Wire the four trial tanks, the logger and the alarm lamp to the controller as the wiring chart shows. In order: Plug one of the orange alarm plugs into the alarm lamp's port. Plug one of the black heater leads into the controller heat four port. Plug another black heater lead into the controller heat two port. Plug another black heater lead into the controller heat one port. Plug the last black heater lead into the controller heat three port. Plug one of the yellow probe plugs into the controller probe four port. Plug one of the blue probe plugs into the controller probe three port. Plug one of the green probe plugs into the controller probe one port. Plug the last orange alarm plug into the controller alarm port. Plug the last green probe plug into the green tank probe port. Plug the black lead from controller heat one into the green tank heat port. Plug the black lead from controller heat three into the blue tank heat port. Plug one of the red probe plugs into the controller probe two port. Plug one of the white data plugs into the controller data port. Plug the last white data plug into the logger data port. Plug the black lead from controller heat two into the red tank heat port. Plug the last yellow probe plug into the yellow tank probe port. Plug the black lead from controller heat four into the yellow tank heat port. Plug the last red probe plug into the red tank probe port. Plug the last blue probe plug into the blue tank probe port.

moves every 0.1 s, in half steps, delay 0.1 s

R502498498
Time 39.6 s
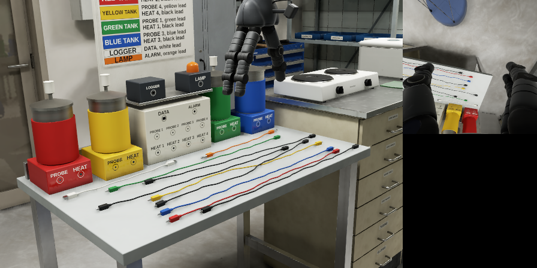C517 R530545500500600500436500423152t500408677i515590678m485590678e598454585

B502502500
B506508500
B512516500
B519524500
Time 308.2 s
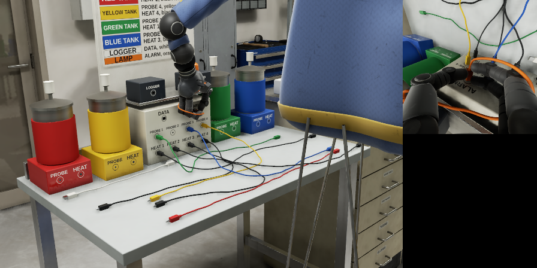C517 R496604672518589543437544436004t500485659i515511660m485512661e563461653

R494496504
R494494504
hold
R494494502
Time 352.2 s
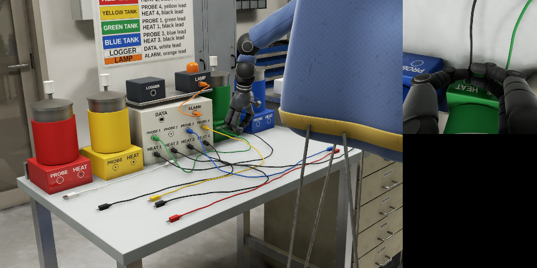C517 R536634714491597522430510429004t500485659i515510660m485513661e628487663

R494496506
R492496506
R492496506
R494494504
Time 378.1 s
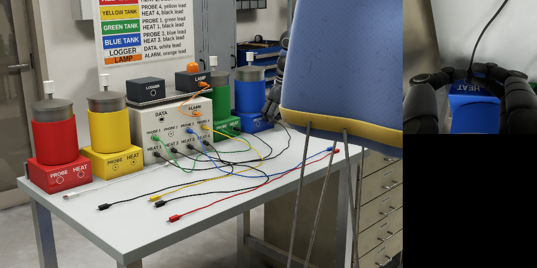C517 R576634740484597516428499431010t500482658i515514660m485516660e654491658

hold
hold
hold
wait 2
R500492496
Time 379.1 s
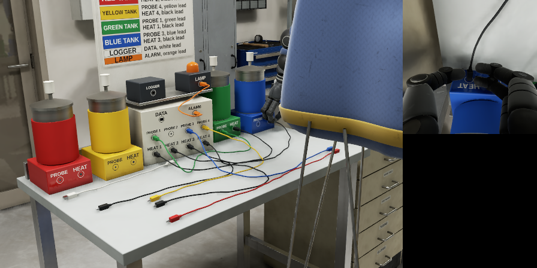C517 R576632740484597516427499431017t500479659i515520660m485519660e655490658

R516464480500502500500
R525456465500506500500
R533448453500512500500
R539442441498516500500
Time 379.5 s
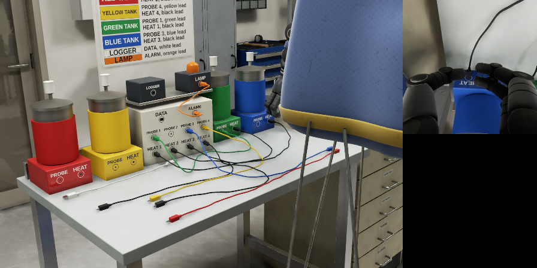C517 R581624734484597517425499434017t500479659i515520660m485519660e664487655

R543446433498518500500
R539464435498522500500
R535486439496526498500
R529498443496530498500
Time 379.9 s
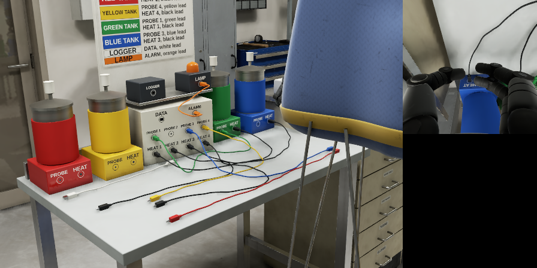C517 R589615721487597519416499446017t500479659i515520660m485519660e680484648

R527500447498532498500
R525500449498532498500
R525500447498532500500
R525500447498532500500
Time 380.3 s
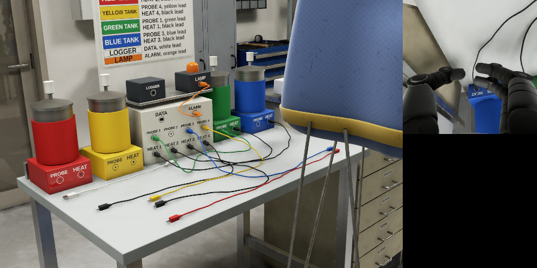C517 R595616710492598520406499467017t500479659i515520660m485519660e686484645

R523500450498532498500
R523502452498532498500
R521502450498532498500
R521502450498532500500
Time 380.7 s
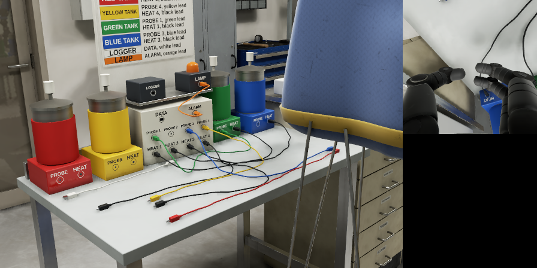C517 R601617700498598520400499491017t500479659i515520660m485519660e691484642

R521504448496532500500
R523504448498532498500
R521504448498532498500
R523506446498532498500
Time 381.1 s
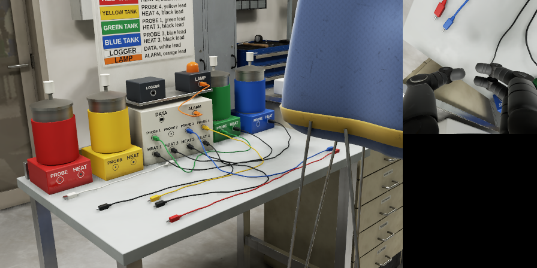C517 R605618689503598519401500515017t500479659i515520660m485519660e694484640

R525508443498532498500
R529508441498530498500
R531506439498530500500
R535510427498528500500
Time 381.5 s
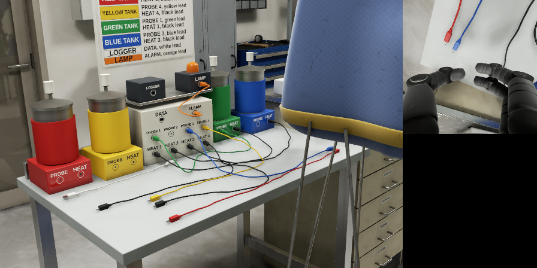C517 R611620677508598517408501538017t500479659i515520660m485519660e696484638

R534514419498526498500
R529518429498524498500
R523524448498524500500
R513528470498518500500
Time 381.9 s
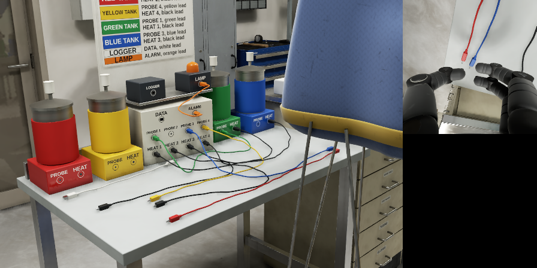C517 R618624662511598514417501555017t500479659i515520660m485519660e700484636

R506532488498512498500
R500532496498508500500
R500528496500506500500
R502520496500506500500
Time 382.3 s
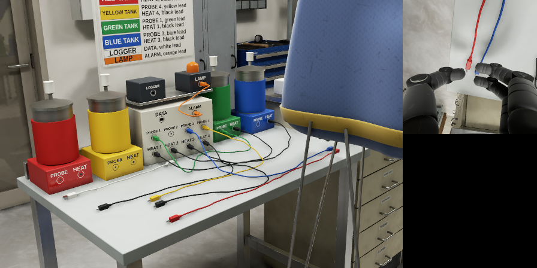C517 R619632660513598512422503563017t500479659i515520660m485519660e697485637

R500512496
R500506496
hold
hold
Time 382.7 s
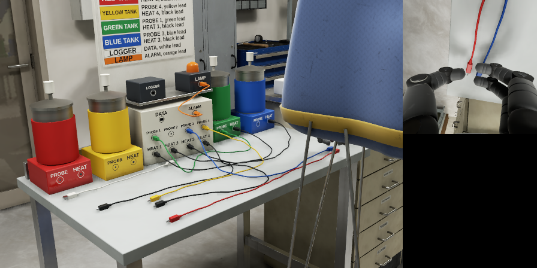C517 R619635660513598511423503564017t500479659i515520660m485519660e696486639

hold
R500500498
R500506498502500500500
R502512498504500500500
R502514498504500500500
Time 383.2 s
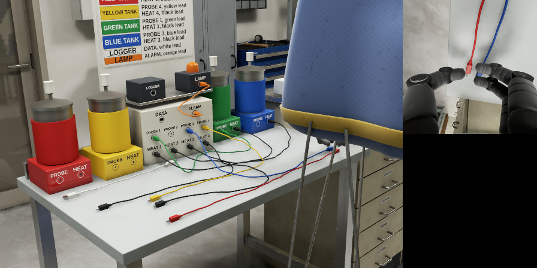C517 R619636660513598512423502564017t500479659i515520660m485519660e695487639

R502516496504500498500
R502516496504502498500
R502514496
R500512496
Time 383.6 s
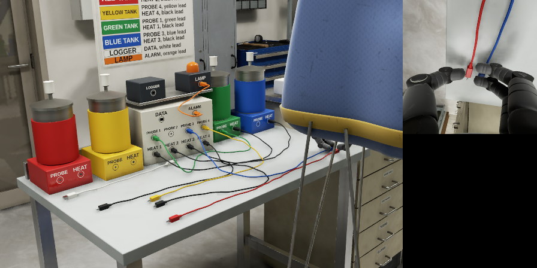C517 R620640660514598515424501565017t500479659i515520660m485519660e693488640

R500508496
R500504498
R500504498
Rm500502502
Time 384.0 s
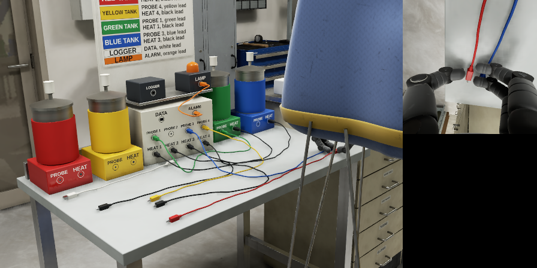C517 R620642660514598515424501565017t500479659i515520660m485518658e692489641

Rm500503503
Ri500500501
Rm500504504
Ri500499501m500505505
hold
R502502502m500506505
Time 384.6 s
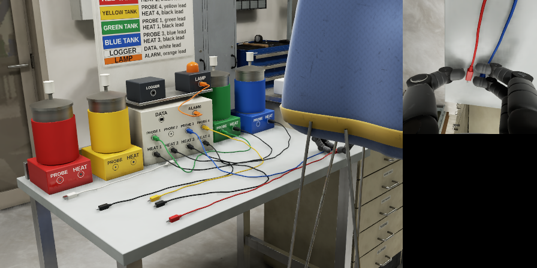C517 R620642660514598515424501565016t500479659i515519660m485517658e692489641

R504504504m500506505
R508504508500500500500m500507505
R512504510
R512504512i500501500m500508506
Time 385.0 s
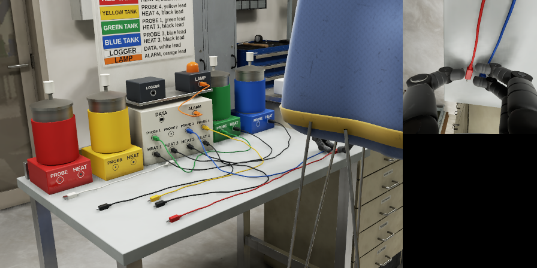C517 R621642661513598516424500565016t500479659i515519660m485517659e693488640

R510504512
R508504510
R508504506m500509506
R506502504i500500499
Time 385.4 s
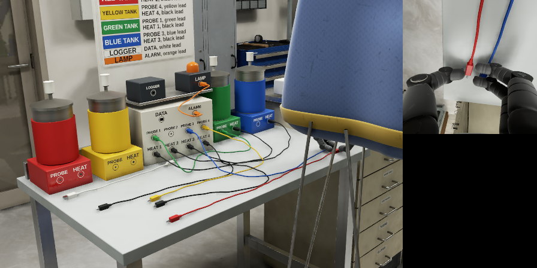C517 R622642663513598516424500565017t500479659i515519660m485518659e694488640

R504500502m500509506
R502494500
R500488500m500509505
R498490496i500500501
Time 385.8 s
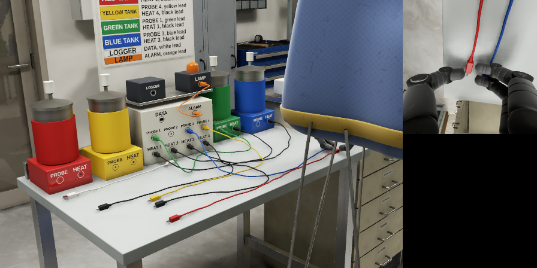C517 R623641664513598516424500565019t500479659i515519660m485523663e695488639

R494492490m500501500
R490494486m500495496
R488496484m500493496
R488498484
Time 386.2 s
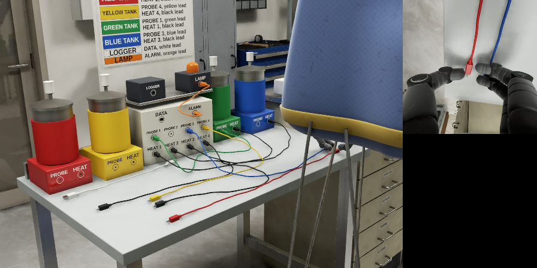C517 R621640662514598515424500565020t500479659i515519660m485524663e694488639

R492498488m500497498
R496500492
R496504494
R498508496
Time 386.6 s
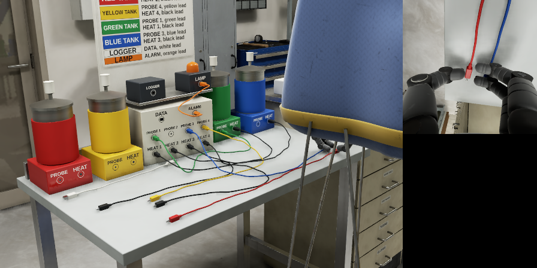C517 R620641660514598515424501565017t500479659i515519660m485519660e693488640

R500508498
R500506498
R500502496
Rm500501501
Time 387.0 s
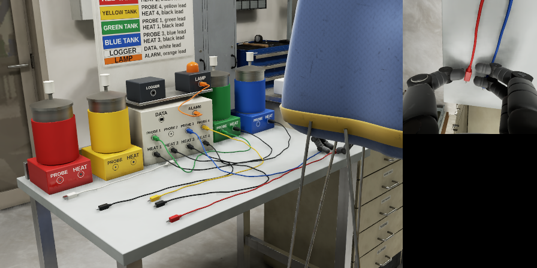C517 R619643660514598515424500565017t500479659i515519660m485518659e692489641

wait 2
Rm500501502
Ri500501500m500502502
hold
Rt500503500i500497500m500498501
Rt500505500i500495500m500496501
Rt500505500i500495500m500496500
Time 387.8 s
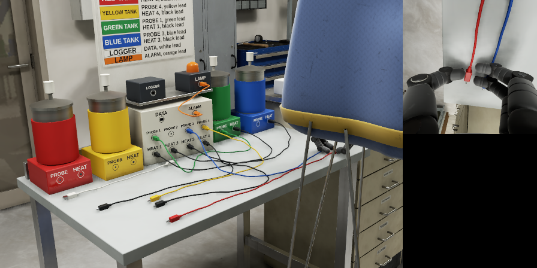C517 R619643660513598516424500565016t500480659i515519660m485518660e692489641

Rt500504500i500495500m500495500
Rt500503500i500495500m500496500
Rt500498500i500495500m500501501
Rt500500499i500499499m500499500
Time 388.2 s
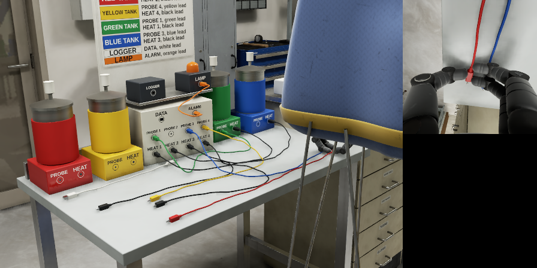C517 R619643660513598516424500565007t500484659i515514660m485514660e692489641

Rt500504497i500497498m500497498
Rt500507496i500496497m500495497
Rt500508496i500494497m500494497
hold
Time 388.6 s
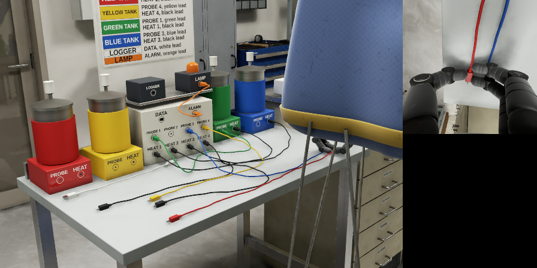C517 R619643660514598515424500565006t500484658i515513660m485513659e692489641

hold
Ri500495498
hold
R500496496
R500492496
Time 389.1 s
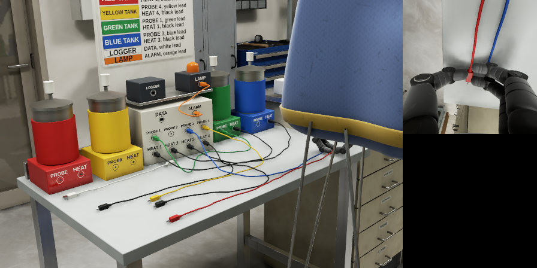C517 R619643660514598515424500565005t500485658i515512660m485513659e692489641

R502484498
R500474498500498500500
R496460498500494500500
R490446498500490500500
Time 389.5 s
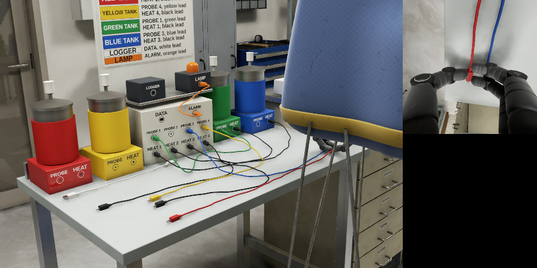C517 R619640660513598515424500564005t500485658i515511659m485513660e693488640

R476430502500486500500
R460418509500482498500
R450426509500476498500
R444438509500474498500
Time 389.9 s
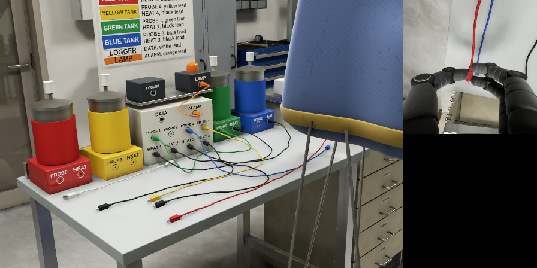C517 R615626661512598517417500556004t500485658i515511660m485513660e696485638

R438452507500472498500
R428460507500468500500
R422466506502466500500
R416468502502466498500e449502533
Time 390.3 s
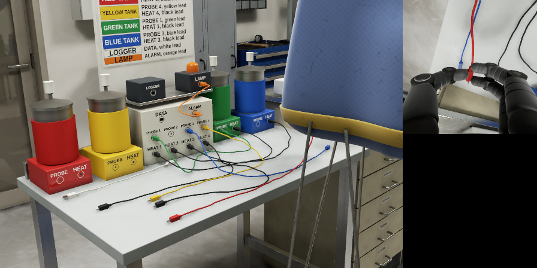C517 R601616664508598519407501537004t500486658i515511660m485513660e691486641

R412470500500468498500
R406472498500468500500
R410480490502468500500
R414482486502468500500
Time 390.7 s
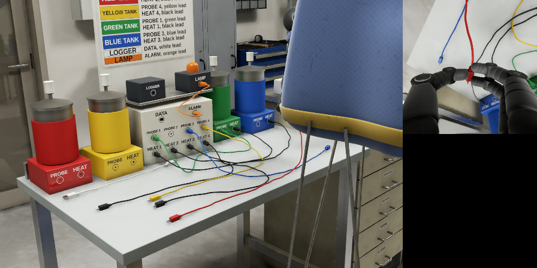C517 R582610664504598521401501512003t500486658i515511660m485513660e679487649

R416484480500468500500e440504525
R421486476500472500500
R421490472502474500500
R419492468502474500500e436506523
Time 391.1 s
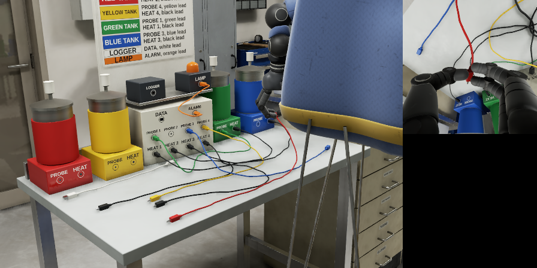C517 R563607661499598521401501489003t500486657i515511660m485513660e665488655

R419492464500476502500
R417488462500476502500
R417486458500476500500
R417488456500474500500e424502516
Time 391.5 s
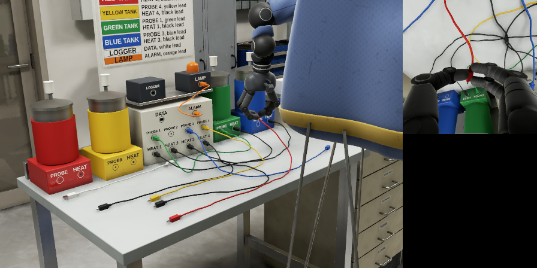C517 R546606654495598522404501471003t500487657i515511660m485512660e649490659

R417492458500476500500
R419496460500476500500e420490512
R419496458500478500500e414480510
R423496460500484500500
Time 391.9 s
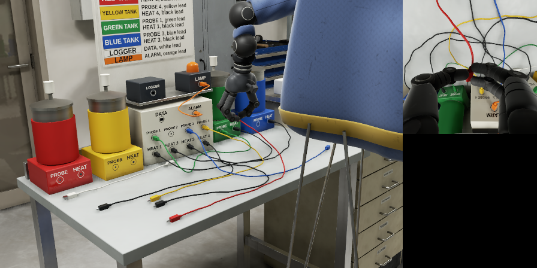C517 R527605645491598520411502454003t500487657i515511660m485512660e631489663

R421496458500488502500
R419498456500490502500e410484500
R421496456500492500500e402470498
R421494456500492500500
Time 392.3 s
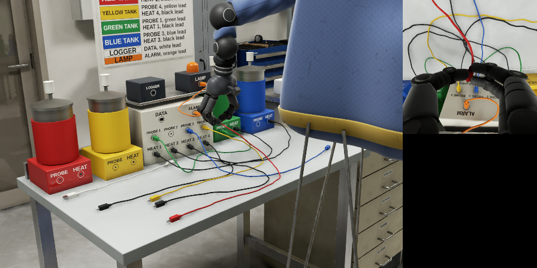C517 R510605637489598519417502445003t500487657i515511660m485512660e611486664

R425498455500492500500
R425498455500492502500e420504486
R433500461500492502500
R445500467500494500500
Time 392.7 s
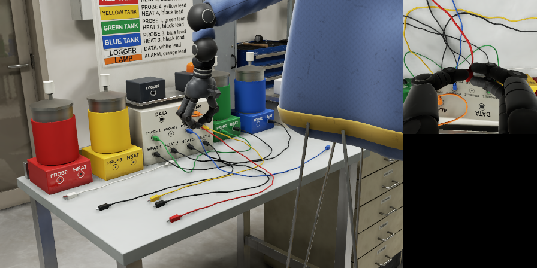C517 R493605628488598519420502440003t500487657i515511660m485512660e591484661

R461500475500496500500
R474498481
R488498490
R498498494
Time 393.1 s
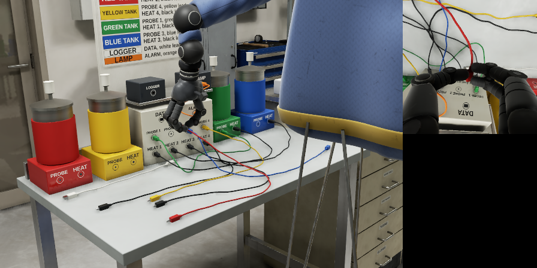C517 R484605623488598518422502437003t500487657i515511660m485512660e580485659

hold
hold
R488498500500496500500
R476500502500492500500
